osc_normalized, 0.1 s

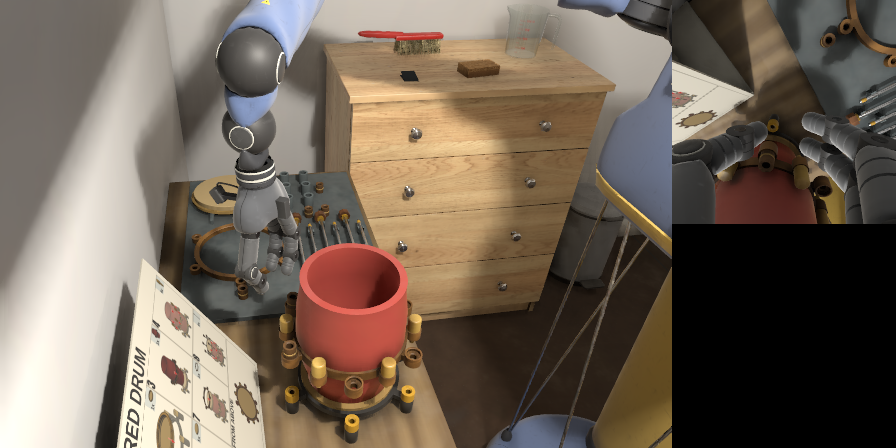R 751 -148 167, -7 5 -100, -60 -80 0, 36, tips 0 -29 176, 15 29 178, -15 29 178. Base. Camera 810 571 782, -19 -79 -58, -98 21 3

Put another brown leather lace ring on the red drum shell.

[0.020, -0.057, -0.034, 0.000, 0.002, -0.131, 0.54, 0.000, 0.000, 0.000, 0.000, 0.000, 0.000, 0.000, 0.000, 0.000, 0.000, 0.000, 0.000]
